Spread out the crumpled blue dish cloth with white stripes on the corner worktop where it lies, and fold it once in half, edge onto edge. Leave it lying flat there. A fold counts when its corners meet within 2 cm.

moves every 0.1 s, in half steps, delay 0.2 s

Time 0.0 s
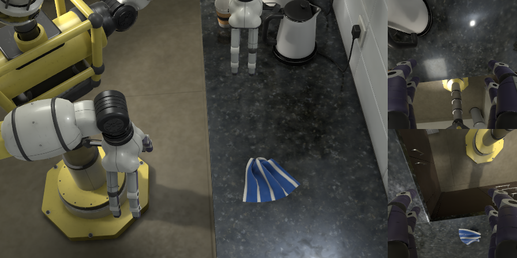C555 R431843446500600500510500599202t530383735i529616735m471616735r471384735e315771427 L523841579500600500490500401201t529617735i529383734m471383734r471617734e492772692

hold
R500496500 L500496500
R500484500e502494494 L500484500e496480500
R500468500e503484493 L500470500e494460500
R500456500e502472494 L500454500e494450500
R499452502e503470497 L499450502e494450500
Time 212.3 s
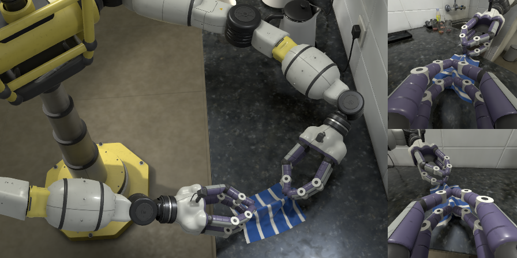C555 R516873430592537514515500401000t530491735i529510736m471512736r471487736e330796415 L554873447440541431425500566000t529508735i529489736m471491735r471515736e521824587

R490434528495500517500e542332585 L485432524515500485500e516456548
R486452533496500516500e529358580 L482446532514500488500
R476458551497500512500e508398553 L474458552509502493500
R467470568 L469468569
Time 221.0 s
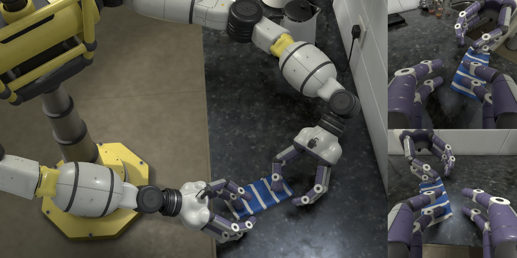C555 R515880431586550508510500400055t530460735i529540734m471541735r471459734e339782424 L554880448446557438424500565055t529541734i529460734m471459735r471541735e523823591

R503482477499512497500 L514484482501496498500
R495468485499508497500 L515470491
R480456502500508500500 L513456514501494498500e517472531
R464448513500508500500 L514448539501492498500e534470579
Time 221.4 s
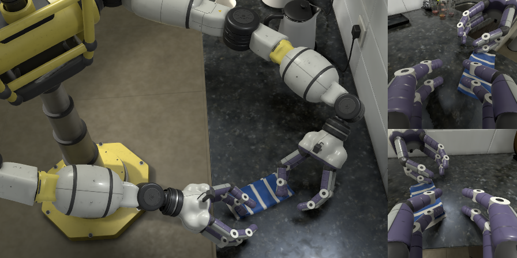C555 R517879425586550499499500400056t530460735i529540734m471541735r471459734e337787420 L557879444447557437423500564056t529541734i529459734m471459735r471541735e519822581

R450442531501508498500 L514440560500490500500e537472618
R438446539500510500500 L514442575500488500500e536478630
R438444539500512500500 L513442577497488501500e529476627
R439442541500510500500e456472481 L512438579497488503500e516476615
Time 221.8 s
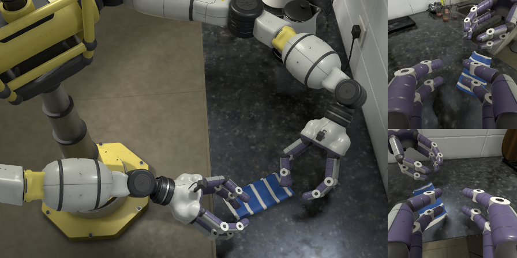C555 R509868428586550493492500400056t530460735i529541734m471541735r471459734e327786414 L560868450451558435420500560056t529541734i529459734m471459735r471541735e525816595

R437446541502510501500e462464486 L510444580499490502500
R444444535502510501500e467462490 L511444572499490502500
R463472526501506503500e482476497 L506468546
R492494509e500486504 L502490516
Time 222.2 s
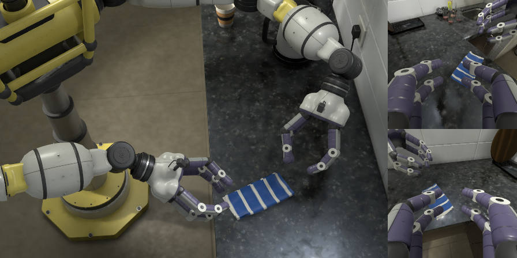C555 R495855436586549485483500402056t530460735i529541734m471541735r471459734e316782409 L563856466459558430414501551056t529541734i529459734m471459735r471541735e529810621

Re503492503
hold
hold
R497500501
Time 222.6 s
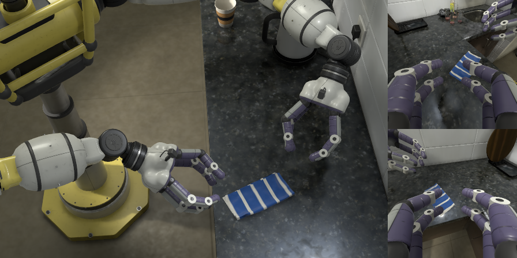C555 R491852438585550482480500402056t530460735i529541734m471541735r471459734e314779409 L565852472460558429413500549056t529541734i529459734m471459735r471541735e530809628

R500504500
R499502502
hold
hold
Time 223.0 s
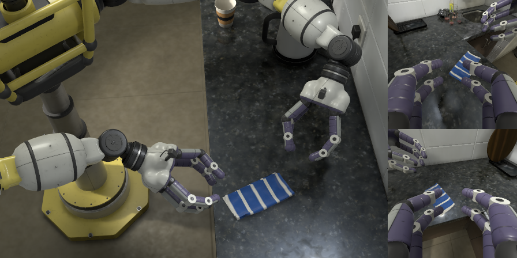C555 R491852439585550483480500402056t530460735i529541734m471541735r471459734e314778409 L564852472460558429413500549056t529541734i529459734m471459735r471541735e530809628

hold
hold
hold
hold
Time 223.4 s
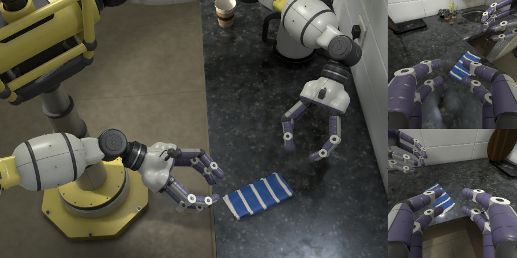C555 R490851439585550483480500402056t530460735i529541734m471541735r471459734e314778409 L564852472459558429413500549056t529541734i529459734m471459735r471541735e530809628

hold
hold
hold
hold
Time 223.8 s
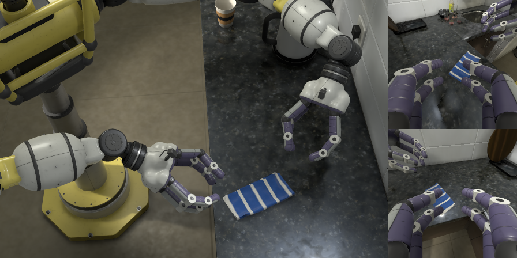C555 R490851439585550483480500402056t530460735i529541734m471541735r471459734e314778409 L564852472459558429413500549056t529541734i529459734m471459735r471541735e530809628

hold
hold
hold
hold
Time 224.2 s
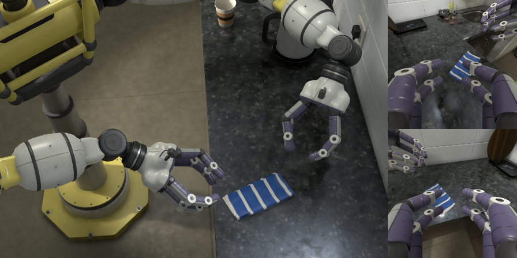C555 R490851439585550483480500402056t530460735i529541734m471541735r471459734e314778409 L564852472459558429413500549056t529541734i529459734m471459735r471541735e530809628

done
